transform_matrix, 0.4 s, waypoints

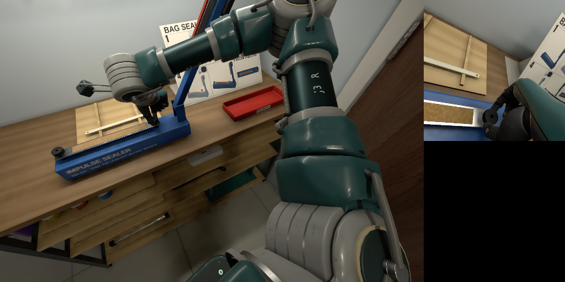R 548 -157 98, -1 0 -100, 84 -55 -1, 9, tips 16 31 123, 15 66 125, 6 44 70, -10 40 62, -21 39 56. Base. Camera 114 -51 471, 51 -40 -77, -62 -79 0
matrix: 0.546 0.838 -0.010 0.548 0.838 -0.546 -0.002 -0.157 -0.007 -0.008 -1.000 0.098; gripper: 0.009; thumb: 0.016 0.031 0.123; index: 0.015 0.066 0.125; middle: 0.006 0.044 0.070; ring: -0.010 0.040 0.062; little: -0.021 0.039 0.056
base: 0.000 0.000 0.000

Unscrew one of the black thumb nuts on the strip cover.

matrix: -0.252 0.968 0.001 0.549 0.968 0.252 0.006 -0.157 0.005 0.003 -1.000 0.099; gripper: 0.000; thumb: 0.017 0.051 0.116; index: 0.019 0.042 0.116; middle: 0.006 0.044 0.065; ring: -0.009 0.041 0.058; little: -0.021 0.040 0.053
